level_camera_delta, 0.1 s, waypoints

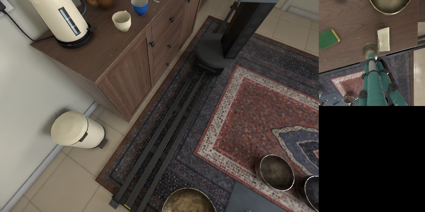R 218 278 1316, 0 100 -1, 6 1 100, 21. Base. Camera 1297, 0 93 37, 100 0 0

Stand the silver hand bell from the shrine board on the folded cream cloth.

R542552552501501500479 B500499500
